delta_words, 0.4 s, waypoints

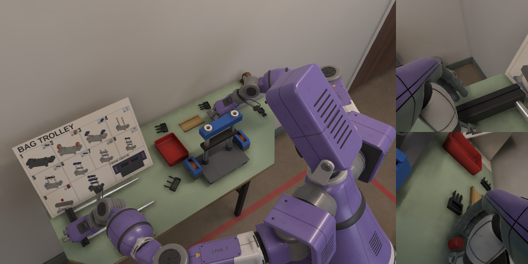R 143 1199 1015, -8 97 23, -94 0 -35, 34, tips 15 22 124, 23 71 126, 6 71 126, -10 40 66. L -368 1186 485, -22 94 26, 82 4 57, 45, tips 15 -17 125, 24 -77 126, 6 -77 125, -10 -40 66. Base. Camera 1223, 3 79 61, 100 -3 0

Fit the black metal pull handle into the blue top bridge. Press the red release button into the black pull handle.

R down 3 tipaway 0 close 1t500500500i500500500m500500500r500500500 L left 3 down 16 away 4 tipaway 0t500500500m500501501r500500500 B500500500
